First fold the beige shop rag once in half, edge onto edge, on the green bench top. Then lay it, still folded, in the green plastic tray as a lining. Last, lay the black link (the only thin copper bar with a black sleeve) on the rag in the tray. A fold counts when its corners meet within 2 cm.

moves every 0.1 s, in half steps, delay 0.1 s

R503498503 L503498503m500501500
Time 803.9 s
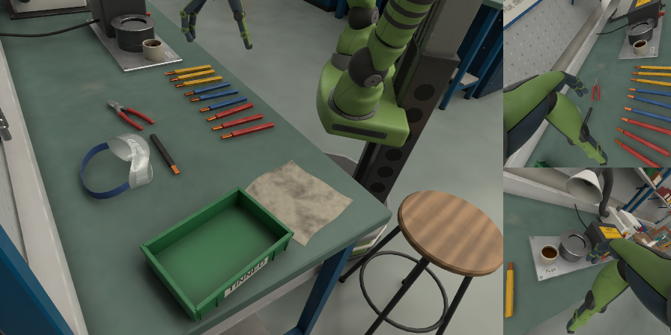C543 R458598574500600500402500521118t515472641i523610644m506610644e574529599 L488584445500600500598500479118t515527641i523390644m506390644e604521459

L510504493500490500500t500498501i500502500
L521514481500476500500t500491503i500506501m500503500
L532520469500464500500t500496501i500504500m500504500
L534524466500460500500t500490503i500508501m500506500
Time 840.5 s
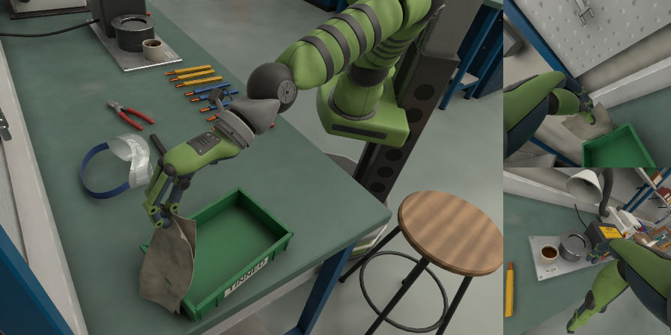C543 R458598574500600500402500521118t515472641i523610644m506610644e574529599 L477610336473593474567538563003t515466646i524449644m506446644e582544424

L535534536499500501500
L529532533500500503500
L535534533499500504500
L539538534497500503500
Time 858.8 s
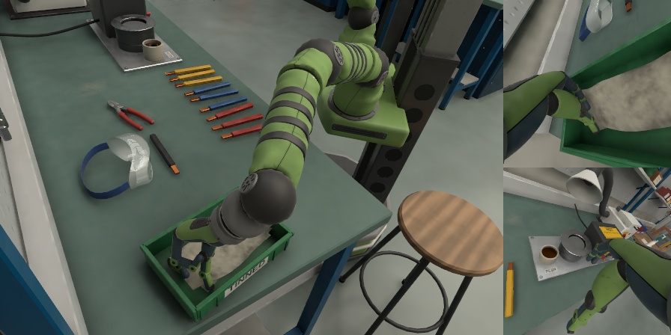C543 R458598574500600500402500521118t515472641i523610644m506610644e574529599 L486647329494596474591495460019t516485647i515436643m506465579e541581418

L507502498t499483501i501514496m501501497
L510502498500500497500t500474500i502522492
L508500500498500496500t500475499i502518493m500500496
Lt500478498i501513496m500500496
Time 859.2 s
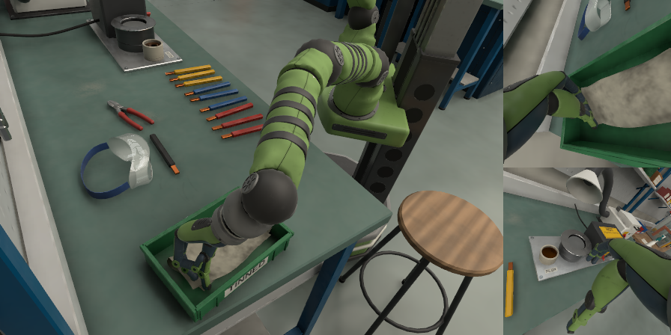C543 R458598574500600500402500521118t515472641i523610644m506610644e574529599 L487647328496596474591493460000t516471648i517453637m506464578e541581418

L506502500497500497500t500482498i501509499m500500496
Lt500487498i500507499m500500496
L508502500498500496500t499505499i499490505m500504504
Lt498508499i498492504m500502503
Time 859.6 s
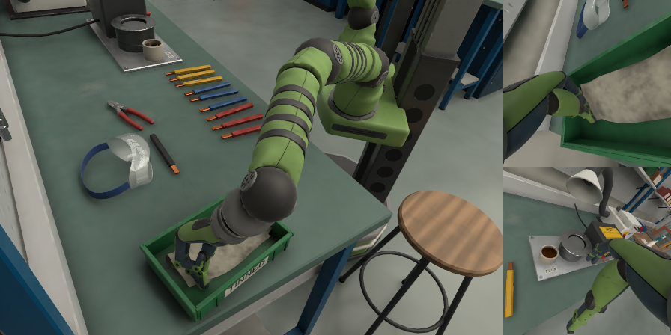C543 R458598574500600500402500521118t515472641i523610644m506610644e574529599 L488647328498596472591491460000t516466647i517454640m506463576e541581419

Lt499508499
Lt498506499m500501501
Li499496502
hold
Lt498503499i499495502
Lt499501500m500501501
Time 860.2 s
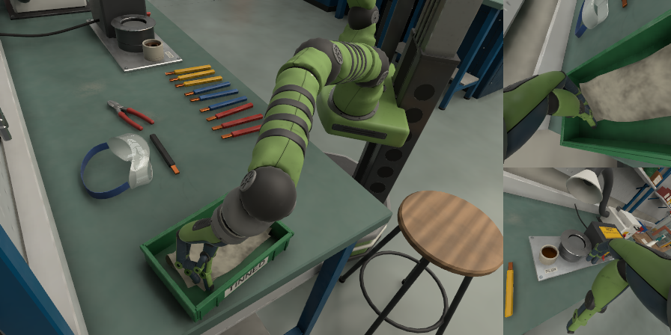C543 R458598574500600500402500521118t515472641i523610644m506610644e574529599 L489647328499596472591489460002t516473646i515447643m506465579e541581418

L501500501i499494502
L501488501500496500500t499500500
L500478503499496499500t499502500i500491502m500501501
L496478504500496500500t499504500i500490501
L492486506502498504500t499502500i500498499
L490496507503500506500t499506500i500497499m501501502
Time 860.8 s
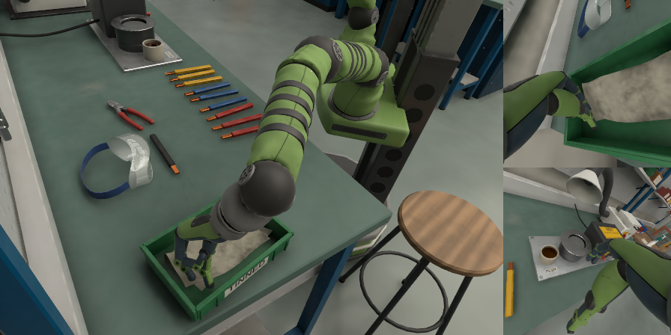C543 R458598574500600500402500521118t515472641i523610644m506610644e574529599 L488644328500596472592489462009t516476647i515439645m506465579e541580419

L489498509502500507500t499503500i500501499
L490502507t499508500i500495500
L493506507i500496500
L497512506500502497500t498505499m500500502
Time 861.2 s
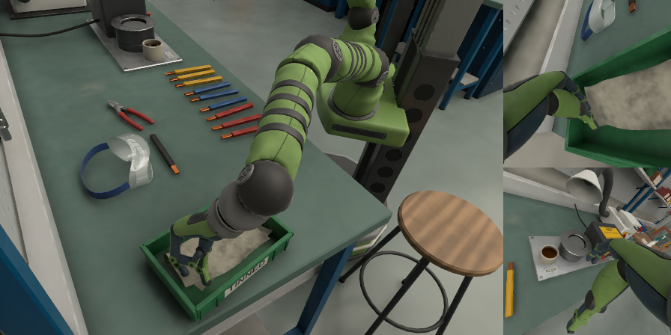C543 R458598574500600500402500521118t515472641i523610644m506610644e574529599 L485644329496596473592493462014t517480647i515437644m506467580e540579420

L499514504498502496500t498500499i500501500
L501508501497500494500
L506504500t498498500i500503500m500499501
L508504500498498496500t498497500i500503499m501500500
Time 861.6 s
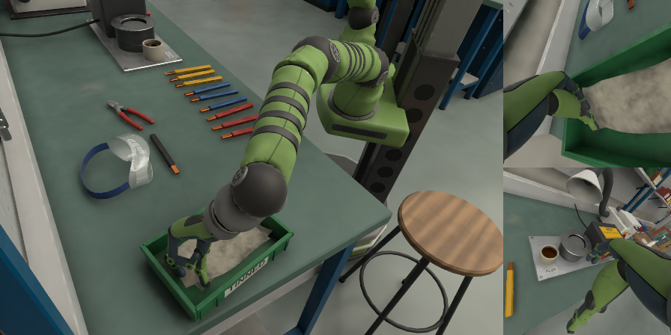C543 R458598574500600500402500521118t515472641i523610644m506610644e574529599 L485646330498596472592491461015t517481647i515435644m506467580e539580420

L510504498497500494500t499492500i501508498m500500497
L508504500498500493500t498498500i500503501m500500501
L507502498498498493500t499492500i501506499m500500499
L510502498497498492500t499483500i501513496m501500497
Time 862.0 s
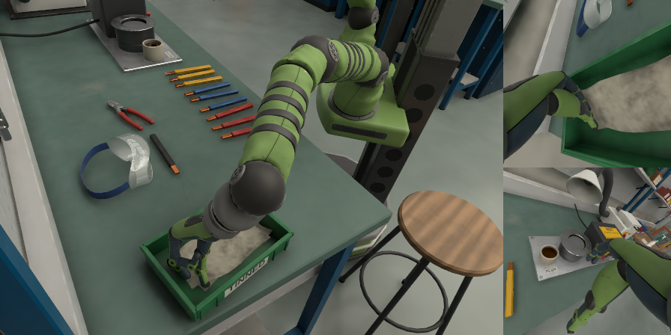C543 R458598574500600500402500521118t515472641i523610644m506610644e574529599 L486647329501596471591488462008t516477647i515441642m506466579e539580420

L510504498497498492500t500473498i502521491m501500496
L506502500497498492500t500476498i502518493m500500496
L504502501497498492500t500481497i501511496m500500496
L504502501t498510499i499492505m500500502
